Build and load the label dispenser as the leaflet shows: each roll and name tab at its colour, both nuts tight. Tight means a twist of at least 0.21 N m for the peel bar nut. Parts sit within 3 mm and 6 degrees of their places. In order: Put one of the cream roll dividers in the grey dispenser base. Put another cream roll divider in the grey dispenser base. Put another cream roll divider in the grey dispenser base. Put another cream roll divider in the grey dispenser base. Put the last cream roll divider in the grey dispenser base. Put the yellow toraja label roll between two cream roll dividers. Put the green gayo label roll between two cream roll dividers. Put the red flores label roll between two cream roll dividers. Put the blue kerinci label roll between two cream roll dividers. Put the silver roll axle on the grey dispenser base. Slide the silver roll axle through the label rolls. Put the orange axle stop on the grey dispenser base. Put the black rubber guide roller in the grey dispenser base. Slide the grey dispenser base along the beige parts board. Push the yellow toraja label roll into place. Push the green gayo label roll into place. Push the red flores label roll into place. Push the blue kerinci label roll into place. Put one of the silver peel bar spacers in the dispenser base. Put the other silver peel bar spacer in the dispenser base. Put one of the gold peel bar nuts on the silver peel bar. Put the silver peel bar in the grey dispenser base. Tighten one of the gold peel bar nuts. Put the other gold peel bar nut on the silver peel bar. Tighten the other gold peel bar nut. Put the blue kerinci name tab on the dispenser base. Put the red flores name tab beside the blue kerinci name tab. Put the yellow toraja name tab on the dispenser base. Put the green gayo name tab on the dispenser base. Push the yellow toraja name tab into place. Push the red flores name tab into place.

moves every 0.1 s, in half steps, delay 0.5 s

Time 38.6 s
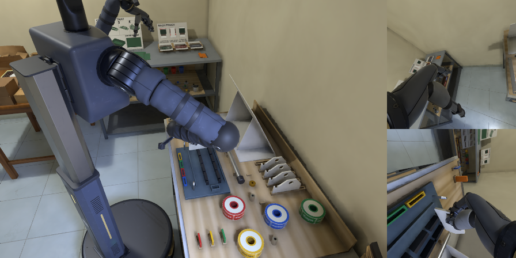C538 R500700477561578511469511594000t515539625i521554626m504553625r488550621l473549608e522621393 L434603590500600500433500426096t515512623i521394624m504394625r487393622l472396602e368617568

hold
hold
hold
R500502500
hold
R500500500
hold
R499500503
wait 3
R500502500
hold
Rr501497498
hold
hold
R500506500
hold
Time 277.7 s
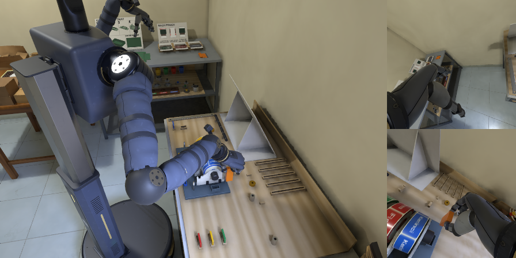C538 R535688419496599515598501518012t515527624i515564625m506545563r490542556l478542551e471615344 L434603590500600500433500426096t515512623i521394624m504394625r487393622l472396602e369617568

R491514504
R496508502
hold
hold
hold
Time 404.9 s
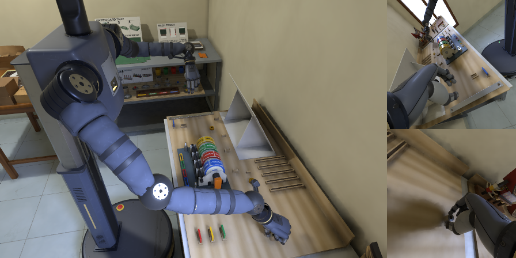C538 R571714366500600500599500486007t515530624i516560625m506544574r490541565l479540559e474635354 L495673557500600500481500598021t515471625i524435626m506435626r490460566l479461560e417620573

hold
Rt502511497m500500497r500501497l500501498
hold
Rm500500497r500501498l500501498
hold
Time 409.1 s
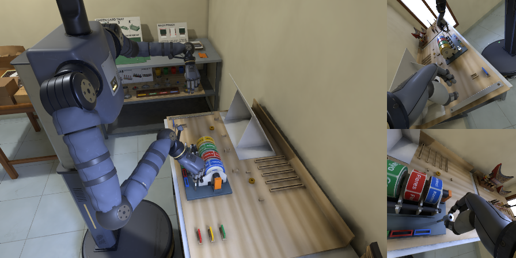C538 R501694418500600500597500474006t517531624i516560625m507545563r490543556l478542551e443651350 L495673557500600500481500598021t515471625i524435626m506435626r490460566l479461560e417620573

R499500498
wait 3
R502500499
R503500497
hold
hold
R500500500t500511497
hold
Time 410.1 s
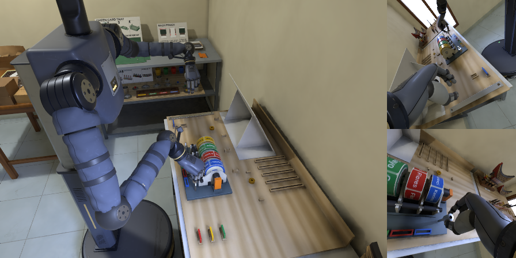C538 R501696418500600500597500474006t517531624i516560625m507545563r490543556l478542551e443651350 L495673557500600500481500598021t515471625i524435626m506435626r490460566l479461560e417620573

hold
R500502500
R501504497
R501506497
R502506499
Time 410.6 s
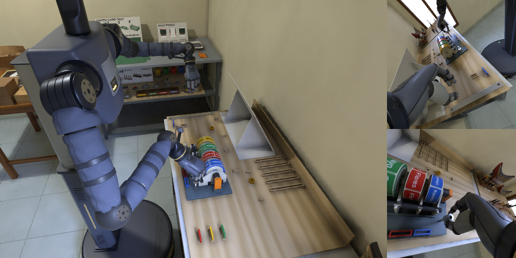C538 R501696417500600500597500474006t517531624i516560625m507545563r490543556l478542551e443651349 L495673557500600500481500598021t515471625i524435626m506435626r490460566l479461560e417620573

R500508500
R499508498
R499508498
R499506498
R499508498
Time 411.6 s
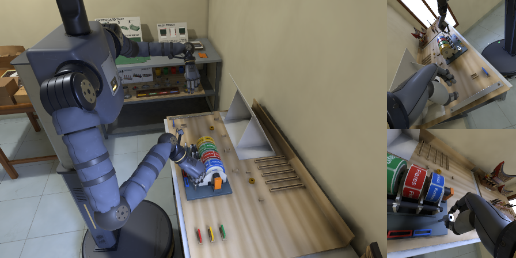C538 R501699417500600500597500474006t516531624i516560625m507545563r490543556l478542551e442651349 L495673557500600500481500598021t515471625i524435626m506435626r490460566l479461560e417620573

hold
hold
hold
hold
hold
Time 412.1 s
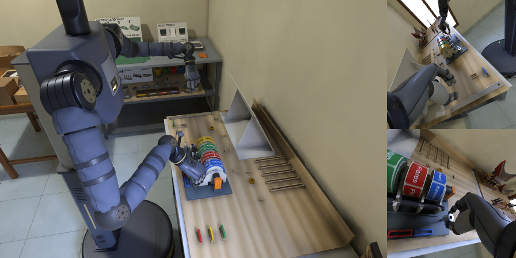C538 R501701417500600500597500474006t516531624i516559625m507545563r490543556l478542551e443651349 L495673557500600500481500598021t515471625i524435626m506435626r490460566l479461560e417620573

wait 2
R499498498
R499500498
hold
R500504500
R500508500
R500510500
R502510499
R502512499
R499512498
R502510499
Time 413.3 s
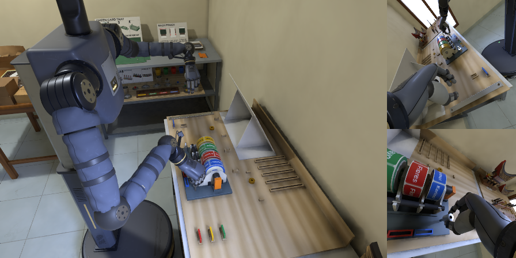C538 R501702417500600500597500474006t516531624i516559625m507545563r490543556l478542551e442651349 L495673557500600500481500598021t515471625i524435626m506435626r490460566l479461560e417620573

R502510499
R501512497
R499514498
R499514498
R499514498
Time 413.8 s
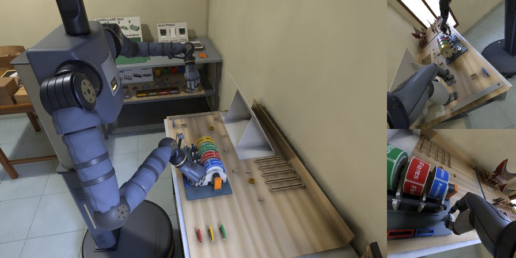C538 R501705417500600500597500474006t516531624i516559625m507545563r490543556l478542551e442652350 L495673557500600500481500598021t515471625i524435626m506435626r490460566l479461560e417620573

R500512500
R500512500
R500510500
R499510498
R500508500
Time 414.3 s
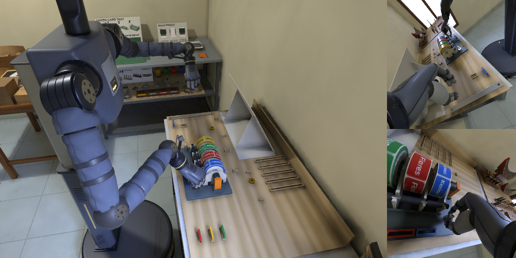C538 R501708417500600500597500474006t516531624i516559625m507545563r490543556l478542551e441652350 L495673557500600500481500598021t515471625i524435626m506435626r490460566l479461560e417620573

R500508500
R499500498t502511497i501490497
hold
hold
hold
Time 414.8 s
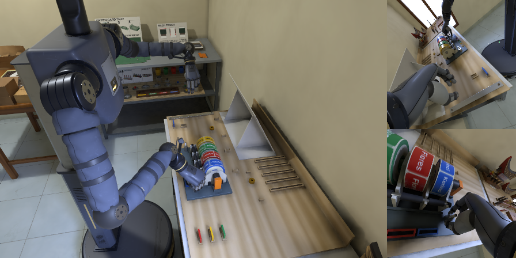C538 R501711417500600500597500474006t516531624i516559625m507545563r490543556l478542551e441653351 L495673557500600500481500598021t515471625i524435626m506435626r490460566l479461560e417620573

hold
hold
Rt501507498i501494498
Rt500501500i500499500
Rt500499500i500501500
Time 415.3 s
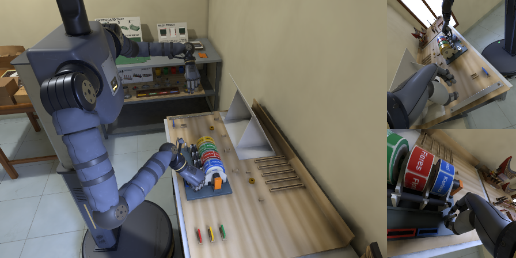C538 R501711417500600500597500474006t517531624i516559625m507545563r490543556l478542551e440653351 L495673557500600500481500598021t515471625i524435626m506435626r490460566l479461560e417620573

Rt500497500i500502500
Rt500496500i500503500
Rt500494500i500508500m500500502r500499501l500499501
Rt499496500i499508500r500499502
Rm500499507r500498506l501498505
Rm500498508r500499504l501499504
Rt499500500m500499507r500497504l501498504
Rm500500502r500498503l501498503
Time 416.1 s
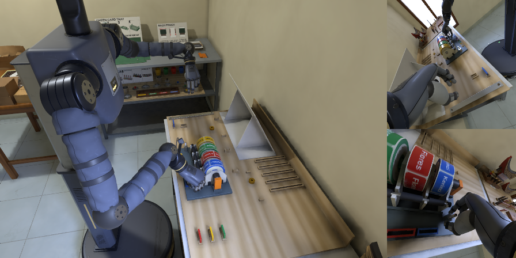C538 R501711417500600500597500474011t517528624i516562626m507545563r490543556l478542551e440653351 L495673557500600500481500598021t515471625i524435626m506435626r490460566l479461560e417620573

Rm500500502r500499503
R500498500m499500502l500500502
R500492500
R500482500r500501501
R500470500m500501501r500501501l500501501
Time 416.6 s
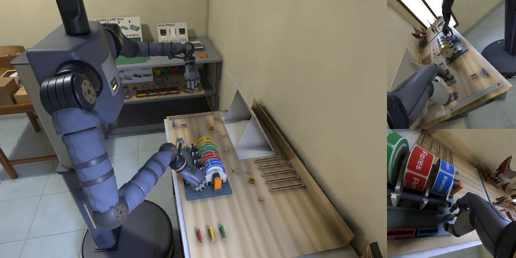C538 R501711417500600500597500474018t516524624i515570626m507543571r490540561l479539555e440653351 L495673557500600500481500598021t515471625i524435626m506435626r490460566l479461560e417620573

R501458497r500501501
R501448497r500500501
R499452498
R500472500
R500492500
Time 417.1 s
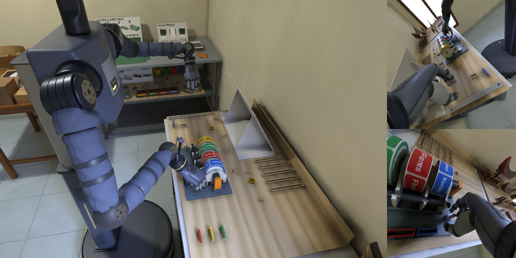C538 R501709417500600500597500474018t515524624i515570626m506543573r490539564l479538558e441653351 L495673557500600500481500598021t515471625i524435626m506435626r490460566l479461560e417620573

hold
hold
R504488494t500493500i500506500
R510474487i500507500
R527460476e522482480
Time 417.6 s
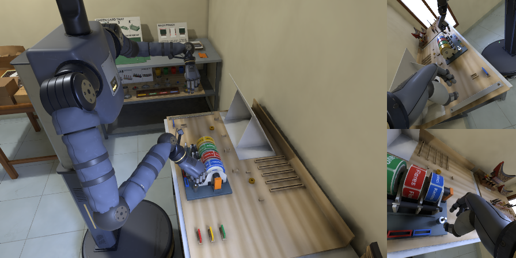C538 R501698417500600500597500474018t515524624i515570626m506544574r490540566l479539559e442652349 L495673557500600500481500598021t515471625i524435626m506435626r490460566l479461560e417620573

R544454465
R558460468
R568472476
R576484495
R578494511e549494530
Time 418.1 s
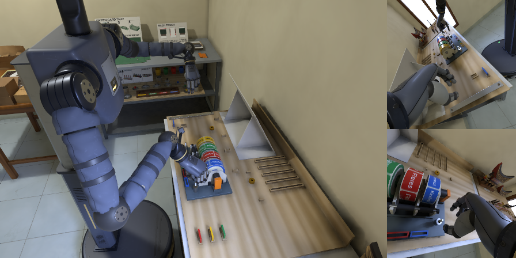C538 R503694415500600501597500475027t515518624i515576626m506544574r490540566l479539559e443651348 L495673557500600500481500598021t515471625i524435626m506435626r490460566l479461560e417620573

R581502523
R582508527
R581512529
R577516529
R571524531
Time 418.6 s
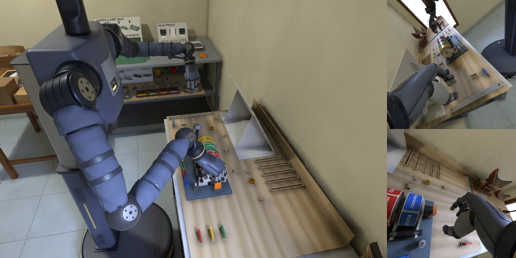C538 R520687410500600501597501474028t515517624i515577626m506544574r490540566l479539559e452646347 L495673557500600500481500598021t515471625i524435626m506435626r490460566l479461560e417620573

R566532534e539492553
R562544540
R561550542
R557550544
R551544540
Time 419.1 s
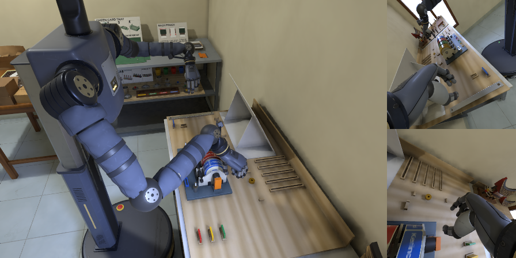C538 R542690417499600500597501474028t515517624i515577626m506544574r490540566l479539559e465646360 L495673557500600500481500598021t515471625i524435626m506435626r490460566l479461560e416620573

R539536532
R528526521
R515512509
R503504501
hold
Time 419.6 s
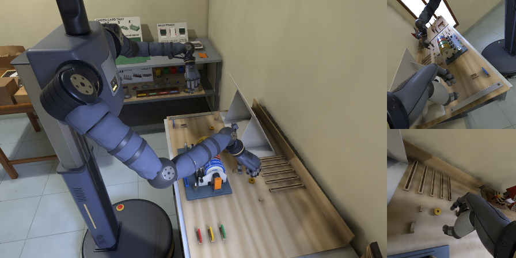C538 R558702428499600500597501474028t515517624i515577626m506544574r490540566l479539559e474643377 L495673557500600500481500598021t515471625i524435626m506435626r490460566l479461560e416620573

hold
R500500500
hold
R500502500
R501512497
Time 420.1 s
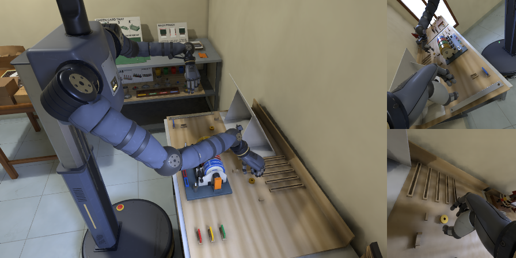C538 R563706432500600500597500474028t515517624i515577626m506544574r490540566l479539559e478641387 L495673557500600500481500598021t515471625i524435626m506435626r490460566l479461560e417620573

R502524495
R501534493
R500536496
R499530498
R500522500
R499516498
R500510500
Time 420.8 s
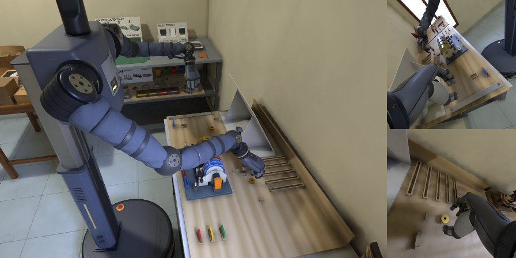C538 R564709431500600500597500474028t515517624i515577626m506544574r490540566l479539559e478641388 L495673557500600500481500598021t515471625i524435626m506435626r490460566l479461560e417620573

hold
hold
hold
R500500500t500506500i500495500
R499500503
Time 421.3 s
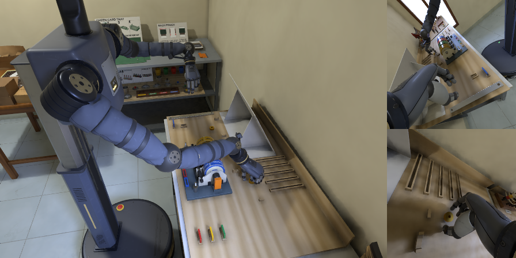C538 R564716431500600500597500474028t515517624i515577626m506544574r490540566l479539559e478641392 L495673557500600500481500598021t515471625i524435626m506435626r490460566l479461560e417620573

Ri500494500
Rt500504500i500494500
Rt500504500i500494500
Ri500494500
Rt500504500i500494500
Rt500504500i500493500
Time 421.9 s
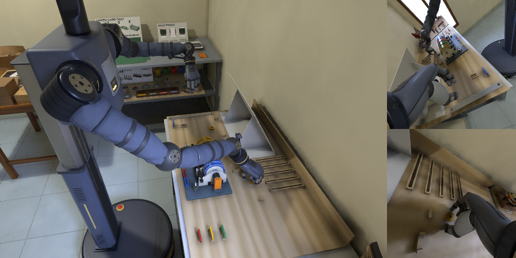C538 R564716431500600500597500474022t515522624i515573626m506544574r490540566l479539559e478641392 L495673557500600500481500598021t515471625i524435626m506435626r490460566l479461560e417620573

Rt500504500i500498499
Rt500503499i501494498
Rt500508498i501490497m500500497r500501498l500500498
Rt501511497i502487497r500500497
Rt501512497m500500497l501500497
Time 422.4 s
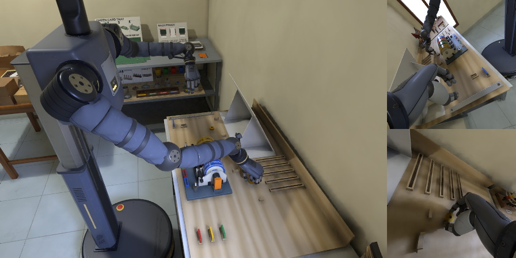C538 R564716431500600500597500474014t515526625i515567626m506544574r490540566l479539559e478641392 L495673557500600500481500598021t515471625i524435626m506435626r490460566l479461560e417620573

Rt501513497m500500497r500500497
Rt501512497m500500497r500500497l501501498
Rm500500497r500500497l500500498
R500498500 Lt500503500i500497500m500497500
R500494500t502512497m500500497r500500497l500500498 L501506502t500509500i500492500m500492500
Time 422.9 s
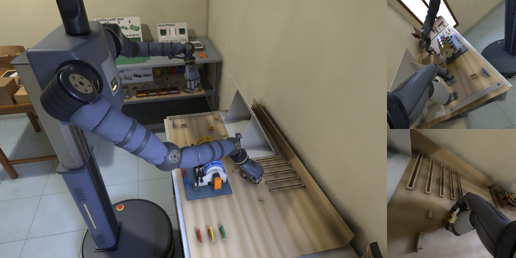C538 R564716431500600500597500474012t515527624i516564625m506544572r490540564l479539558e478641392 L495673557500600500481500598021t515471625i524435626m506435626r490460566l479461560e417620573

R501486497 L503516501
R499476498 L503528501
R498464496m500500497r499501498l500501498 L503536501i500498499
R492450486e500500457 L502540504
R488438475 L500540506
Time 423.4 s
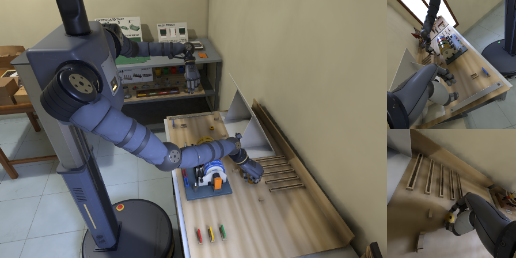C538 R564716431500600500597500474011t515527624i516564626m506544568r491540560l479539554e478641392 L495673557500600500481500598024t515472625i524433626m506433626r490460566l479461560e417620573

R483434468m500501499r500502499l500501499 L500540506
R479434463 L502542506
R467440455 L504540505500498500500
R455450447498500501500 L504538505
R446458442e468502422 L503540503
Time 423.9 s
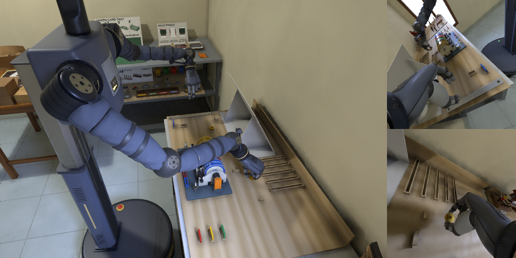C538 R563707429500600500597500474011t515528624i516564626m506544564r490541557l479541552e477641386 L496682558500600500481500598038t515480625i524427625m506427626r490460566l479461560e418623571

R444462443 L503540503
R444466443t503512497 L503540501
R446466442 L500544500
R446464442 L500544500
R446462442 L500542500
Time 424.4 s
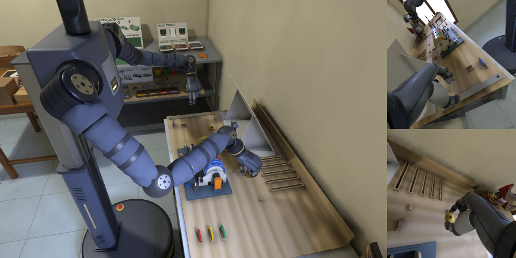C538 R554691418501600500597499474012t515528624i516564626m506545563r490542556l478541551e473643369 L496693560500600499480500598038t515480625i524427625m506427626r490460566l479461560e421628567

R441466446e461478432 L500532500
R435472451 L500520500
R429476453
R426478457
R426480461
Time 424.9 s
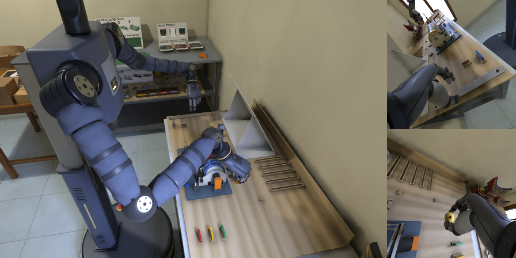C538 R539681402501600500597499474012t516528624i516564626m506545563r490542556l478541551e462641349 L497704560500600499480501598038t515480625i524427625m506427626r490460566l479461560e424633563

R428482467
R446486473
R465490482
R484494492
hold
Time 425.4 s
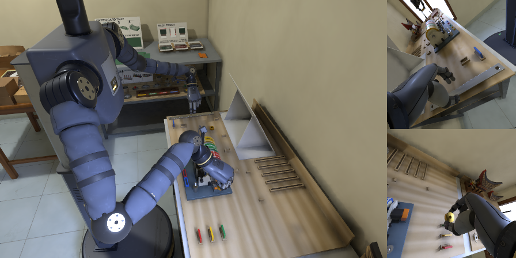C538 R521674389500600500597499474012t516528624i516564626m506545563r490542556l478541551e450636332 L497708560500600500480500598038t515480625i524427625m506427626r490460566l479461560e426635562

hold
hold
L497514499
L496526500
L496530500
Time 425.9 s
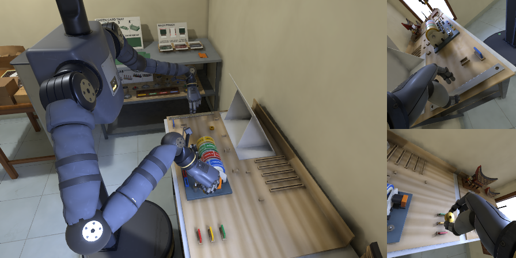C538 R510671384500600500597500474012t516528624i516564626m506545563r490542556l478541551e441630323 L497708560500600500480500598038t515480625i524427625m506427626r490460566l479461560e426635562

R500500500 L499528503
L501522502
L500512500
L500504500
hold
